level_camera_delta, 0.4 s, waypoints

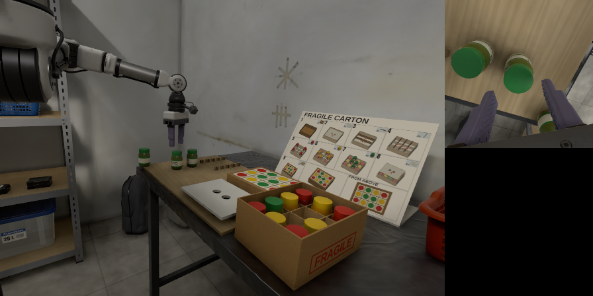R -172 183 867, 0 100 0, -35 0 -94, 54. Base. Camera 302, 1 22 98, 100 -6 0

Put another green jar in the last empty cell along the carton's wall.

R501536500501499500500
